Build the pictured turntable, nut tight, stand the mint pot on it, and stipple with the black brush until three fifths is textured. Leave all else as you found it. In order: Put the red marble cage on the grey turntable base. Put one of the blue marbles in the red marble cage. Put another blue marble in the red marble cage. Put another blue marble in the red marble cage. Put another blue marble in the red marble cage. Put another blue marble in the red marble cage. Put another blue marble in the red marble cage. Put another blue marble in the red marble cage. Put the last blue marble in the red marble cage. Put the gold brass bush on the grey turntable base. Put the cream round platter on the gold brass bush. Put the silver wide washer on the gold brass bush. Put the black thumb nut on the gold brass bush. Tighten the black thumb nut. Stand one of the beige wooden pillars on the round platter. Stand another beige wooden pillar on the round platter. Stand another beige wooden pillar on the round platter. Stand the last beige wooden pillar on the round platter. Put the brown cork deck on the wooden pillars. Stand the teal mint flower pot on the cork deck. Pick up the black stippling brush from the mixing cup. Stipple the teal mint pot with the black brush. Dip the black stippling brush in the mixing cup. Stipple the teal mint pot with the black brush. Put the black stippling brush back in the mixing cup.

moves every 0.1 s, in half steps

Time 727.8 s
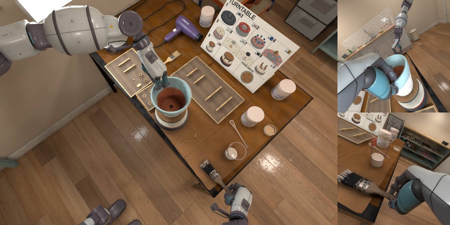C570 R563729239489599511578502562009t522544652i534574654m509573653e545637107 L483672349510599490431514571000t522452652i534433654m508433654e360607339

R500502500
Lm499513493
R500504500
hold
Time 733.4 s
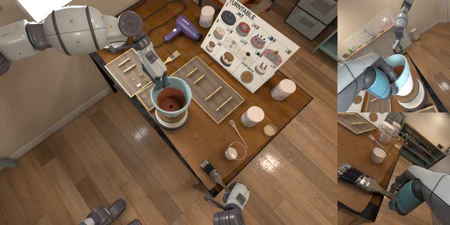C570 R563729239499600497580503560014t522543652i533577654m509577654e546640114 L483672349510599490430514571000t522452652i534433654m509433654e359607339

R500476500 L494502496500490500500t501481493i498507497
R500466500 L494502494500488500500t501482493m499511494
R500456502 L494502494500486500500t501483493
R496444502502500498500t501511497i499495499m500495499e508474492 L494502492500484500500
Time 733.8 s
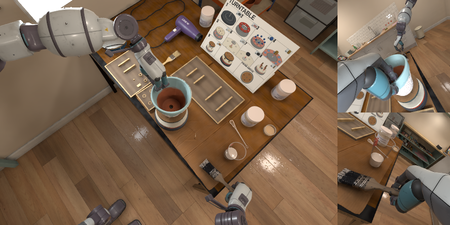C570 R563721239499600497580503560000t523557648i533571652m508569651e547638112 L482672348511599491425514564000t522452652i534433654m509433654e355606339

R490438506506500496500i500496499 L492502492500482500500t501484494
R484434512510500492500t500501500i500497500 L492500490500484500500
R478438517512500490500t499499501 L492502488500484500500i499506498m498510495
R476438519514500488500t499494503i500499501m501502502 L492502490500482500500
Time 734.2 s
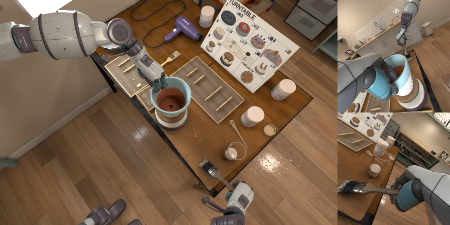C570 R560708242505600504580493560000t523558649i533570653m508567651e548634110 L481672346512599492418514555000t522452652i534433654m508433654e350605338

R476440519514500486500t499496502i500499500m500501501e502492496 L494502490500482500500
R476442519514500486500t500501500i499497499m500499500 L494500490500484500500m500509495
R477442523514500486500t500502499i499497499 L494502490500484500500
R475444527516500486500t500504499m500497500 L494502494502484500500
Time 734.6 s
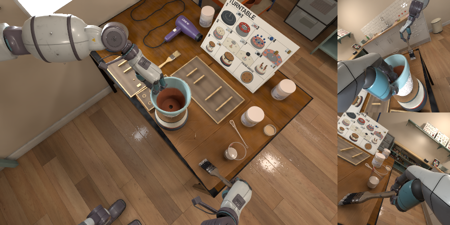C570 R556697246514598513579481559000t523556650i533569653m508567652e548633109 L479672344512599493413514547000t522452652i534433654m509433654e344604338

R475446533516500486500t500505498i500497499m500497499 L496502494502486500500
R477450539518500484500t499492504i501502502m501503503 L496502492500488500500
R477456545518500484500t499494504i501500502m501500503e501518532 L498502494500492500500
R475466549518500482500
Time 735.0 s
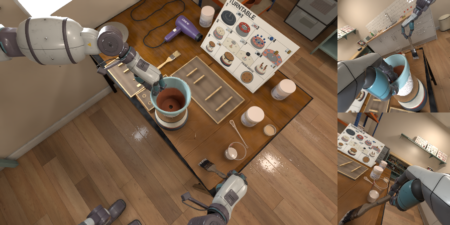C570 R551686255526593525575464555000t521551653i534570655m509568655e548636113 L479672343513599495409514539000t522452652i535433654m509433654e341603337

R475470553520502482500t500500501i500495500m500496500
R473476557520500482500t500504499i499496499
R475476559520500482500t501513496i499493498m499493497e493534550
R477478561520500482500t502518494i498492497m499492496
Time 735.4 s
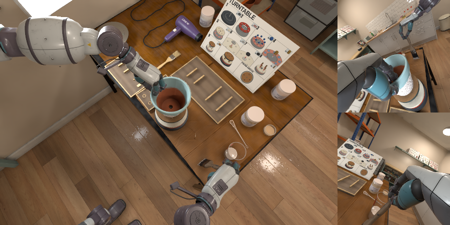C570 R547681265536586536571450550000t521552653i533566654m509565655e547643122 L479672343513599495409514539000t522452652i535433654m509433654e341602337

R477480559518500484500t502519493i498492497m499491496
R473484555514500488500t501512495i499494498m499494497
R475486547510500492500t501510496e493524550
R475492539
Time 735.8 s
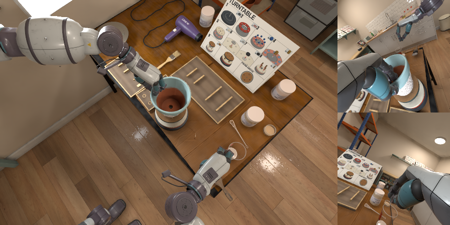C570 R542676277544578544566439544000t521556652i534565654m508563654e545649133 L479672343513599495409514539000t522452652i535433654m509433654e341602337

R479496529502500498500
R482500518
R492500510
R496498504
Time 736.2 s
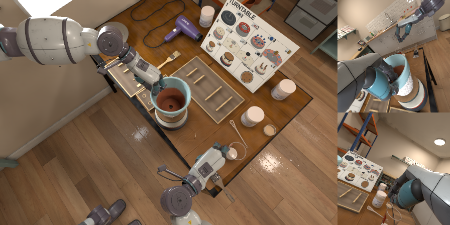C570 R539676281544578544566438544000t521556652i534564654m508563654e544652138 L479672343513599495409514539000t522452652i535433654m509433654e341602337

hold
R500500500
hold
hold
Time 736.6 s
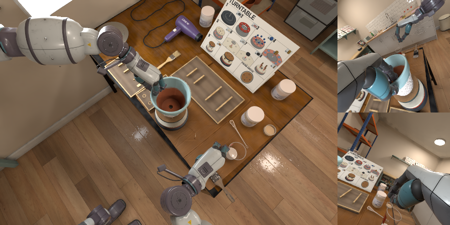C570 R539676281544578545565438544000t521556652i534564654m508563654e544652138 L479672343513599495409514539000t522452652i535433654m509433654e341602337

hold
hold
hold
hold
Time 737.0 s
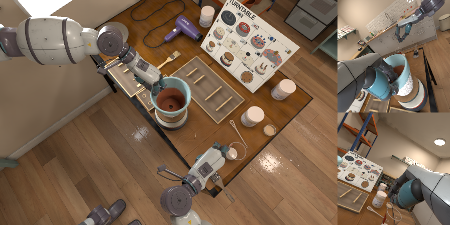C570 R539676281544578545565438544000t521556652i534564654m508563654e544652138 L479672343513599495409514539000t522452652i535433654m509433654e341602337

hold
hold
hold
hold
